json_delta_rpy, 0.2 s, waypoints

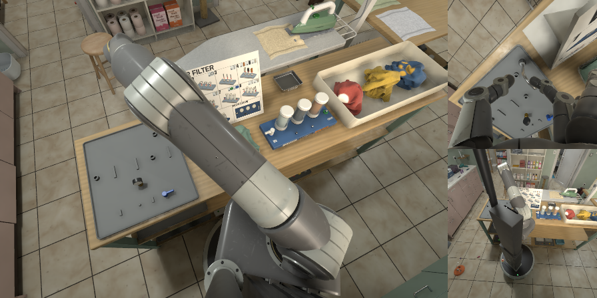R 475 568 178, 7 -1 -100, -15 -99 0, 30, tips 0 -28 176, 30 124 157, 0 25 178, -30 123 158. Base. Head 12 64. Camera 1 170 890, 43 9 -90, 21 -98 0

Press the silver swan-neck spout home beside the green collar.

{"arm": {"position": {"x": 0.2, "y": -0.2, "z": -0.2}, "rotation": {"roll": 0.0, "pitch": 0.0, "yaw": 0.1}, "thumb": {"thumb_x": 0.0, "thumb_y": 0.7, "thumb_z": -0.4}, "index": {"index_x": 0.0, "index_y": -0.2, "index_z": 0.5}, "middle": {"middle_x": 0.0, "middle_y": -0.5, "middle_z": -0.2}, "ring": {"ring_x": 0.0, "ring_y": 1.1, "ring_z": -0.8}}, "base": {"forward": 0.2, "left": 0.0, "turn_left": 0.0}}
